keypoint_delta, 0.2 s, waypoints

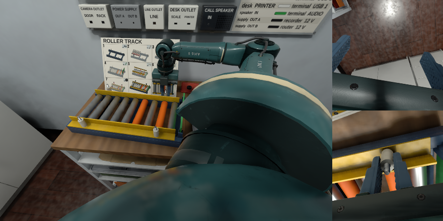R -2 373 489, 0 100 0, 99 0 -16, 18. L -526 199 -134, 0 100 0, -57 0 -82, 110. Base. Head -56 45. Camera 456, 0 71 71, 100 0 0

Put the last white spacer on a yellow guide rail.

R500500500488500502512500498 L500500500 B500500500 E501500
